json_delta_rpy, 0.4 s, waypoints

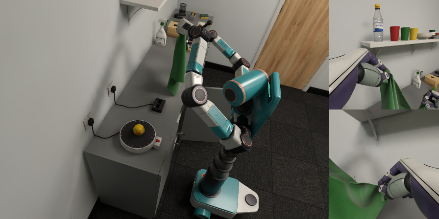R 496 -538 1184, 38 74 -56, 91 -18 38, 0, tips 16 42 123, 23 52 120, 6 49 123, -8 29 64, -17 31 56. L 488 -277 1458, 15 -74 -65, -89 18 -41, 0, tips 18 -51 121, 22 -61 123, 5 -42 121, -12 -48 119, -28 -50 106. Camera 303 941 2086, 13 -66 -74, -95 -28 9

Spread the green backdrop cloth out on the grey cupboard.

{"right": {"position": {"x": -11.0, "y": -28.7, "z": 33.0}, "rotation": {"roll": -16.7, "pitch": -2.7, "yaw": 3.7}, "thumb": {"thumb_x": 7.0, "thumb_y": 44.5, "thumb_z": -31.9}, "index": {"index_x": -5.2, "index_y": -20.2, "index_z": -10.1}, "middle": {"middle_x": -3.5, "middle_y": -22.5, "middle_z": -16.0}, "ring": {"ring_x": -0.3, "ring_y": 0.4, "ring_z": -1.4}, "little": {"little_x": 0.0, "little_y": 0.0, "little_z": 1.1}}, "left": {"position": {"x": -5.6, "y": -0.7, "z": -13.1}, "rotation": {"roll": 5.0, "pitch": -4.6, "yaw": -0.5}, "thumb": {"thumb_x": 4.0, "thumb_y": -37.1, "thumb_z": -28.7}, "index": {"index_x": -3.1, "index_y": 29.2, "index_z": -12.4}, "middle": {"middle_x": 0.4, "middle_y": 7.2, "middle_z": -4.5}, "ring": {"ring_x": 0.0, "ring_y": -0.4, "ring_z": 0.5}, "little": {"little_x": 0.2, "little_y": -0.3, "little_z": -0.1}}}
